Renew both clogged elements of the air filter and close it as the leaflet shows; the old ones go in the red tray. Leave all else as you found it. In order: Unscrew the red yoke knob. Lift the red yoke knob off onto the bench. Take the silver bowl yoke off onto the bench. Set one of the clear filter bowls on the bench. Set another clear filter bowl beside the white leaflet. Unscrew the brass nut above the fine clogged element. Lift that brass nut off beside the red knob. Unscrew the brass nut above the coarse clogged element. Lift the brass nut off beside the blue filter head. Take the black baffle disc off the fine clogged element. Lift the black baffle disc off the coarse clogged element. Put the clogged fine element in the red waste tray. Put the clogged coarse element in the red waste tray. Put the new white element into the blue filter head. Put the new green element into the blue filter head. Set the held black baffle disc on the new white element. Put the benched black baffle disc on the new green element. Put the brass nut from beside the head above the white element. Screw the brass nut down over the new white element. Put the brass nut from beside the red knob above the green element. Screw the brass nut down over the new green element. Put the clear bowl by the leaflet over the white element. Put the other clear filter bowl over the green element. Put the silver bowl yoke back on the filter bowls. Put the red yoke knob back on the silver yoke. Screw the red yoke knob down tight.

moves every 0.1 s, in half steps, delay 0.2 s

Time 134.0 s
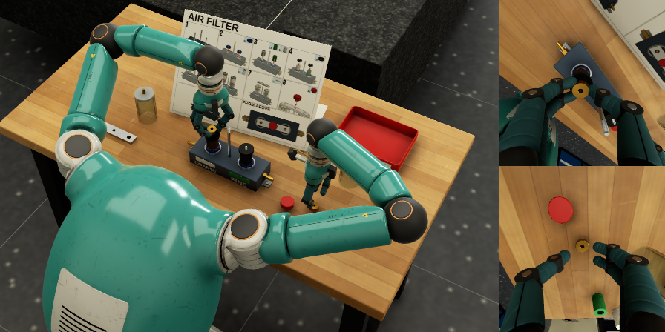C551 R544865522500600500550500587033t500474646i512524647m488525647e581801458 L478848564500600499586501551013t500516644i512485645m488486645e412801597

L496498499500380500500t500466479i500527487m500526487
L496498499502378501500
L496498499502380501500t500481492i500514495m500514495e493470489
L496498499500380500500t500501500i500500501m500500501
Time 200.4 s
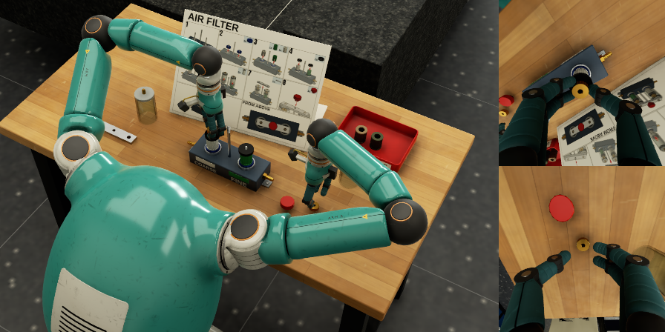C551 R544865522500600500550500587033t500475645i512525647m488524647e581801457 L478848564500600500475500597015t500516645i512484646m488484646e410796596

L503498497500620500500t500479490i500515494m500517494
L503498497500622500500t500476487i500516493m500519492
L503498497500622500500t500474486i500518492m500520491
L503498497500620500500t500480491i500513495m500515494e511520504
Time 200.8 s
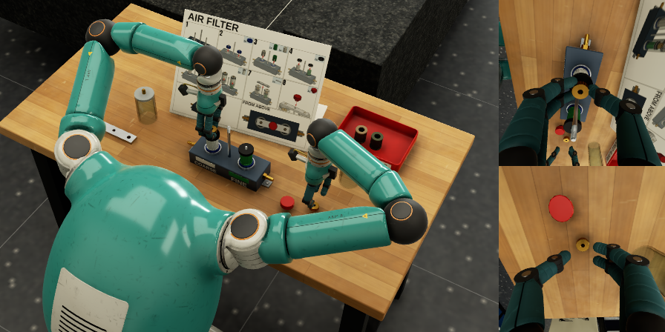C551 R544865522500600500550500587033t500475645i512525647m488524647e581801457 L478848564500600500559500581014t500516645i512485646m488484646e412802597

L501498496500620500500t500493497i500505498m500505498
L499498496500614500500t500501500i500499500m500499500
L499498496500572500500t500502500i500498500m500498500
L501500498500518500500t500503500i500497500m500497500
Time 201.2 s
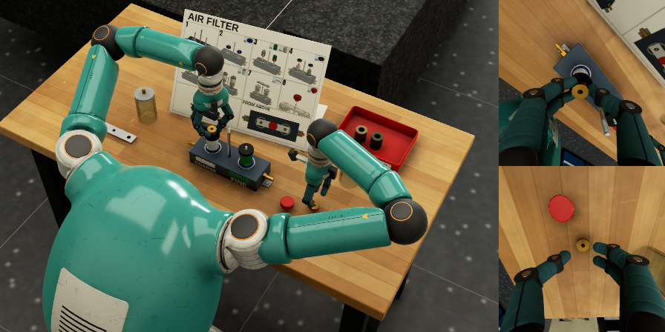C551 R544865522500600500550500587033t500475645i512525647m488524647e581801457 L478848564500600499600500506015t500516645i512485646m488484646e414807598

L500500500500454500500t500504500i500497500m500496500
L499500502500404500500t500507500i500493500m500493500
L499500502500384500500i500493500m500495500e485470495
L497500501500380500500i500495500
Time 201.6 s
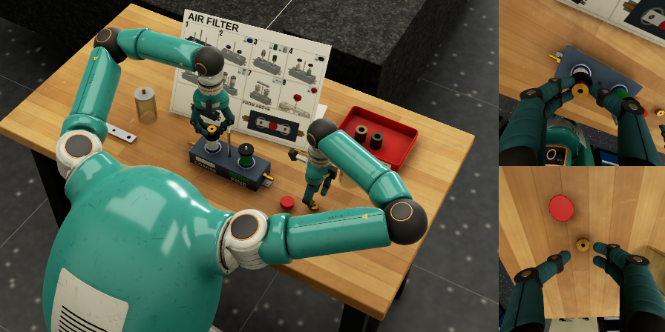C551 R544865522500600500550500587033t500475645i512525647m488524647e581801457 L478848564500600499598500520025t500522645i512480647m488479646e414806598

L497500501500378500500i500498500
L499500502500380500500
L497500501500380500500
L498500499500380500500t500496500i500504500m500504500
